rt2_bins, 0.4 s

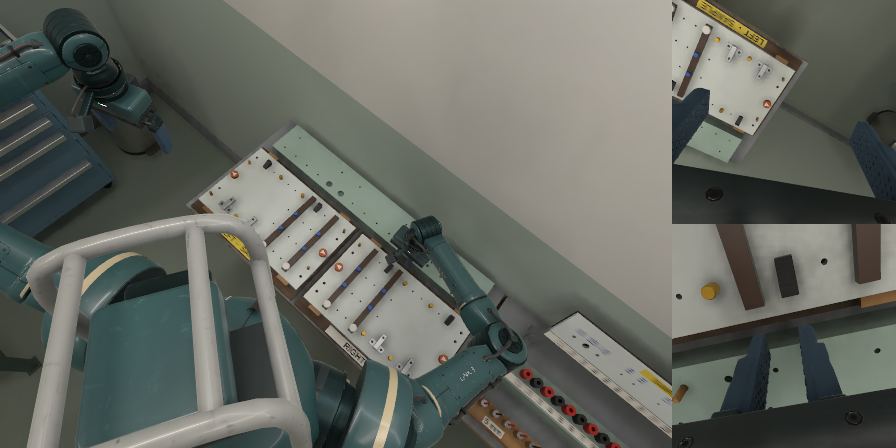R 489 -231 42, 1 0 -100, 32 95 0, 24. L 339 362 445, 0 0 -100, 0 100 0, 110. Base. Camera 67 -100 1047, 40 8 -91, 39 -92 9

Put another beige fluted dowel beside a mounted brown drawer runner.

0 129 61 127 128 128 128 199 128 128 128 128 128 128 0 128 128 128
